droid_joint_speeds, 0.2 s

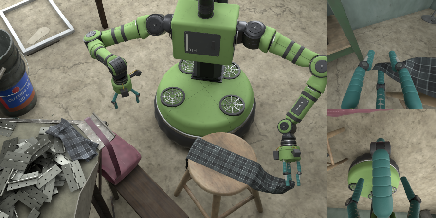R joints 41 72 -31 130 86 -107 50, 353 -310 514, 0 0 -100, 0 -100 0, 102. L joints 80 73 -120 101 -22 -42 -27, 577 450 429, 90 20 -38, 37 -81 46, 36. Torso joints 271. Camera 1305 186 1872, -56 -19 -81, -23 97 -7

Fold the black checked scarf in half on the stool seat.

[0.00, 0.00, 0.00, 0.00, 0.00, 0.00, 0.00, 0.00, 0.68, 0.41, -0.02, 0.68, 1.52, -0.09, -1.45, 0.67, 0.000]
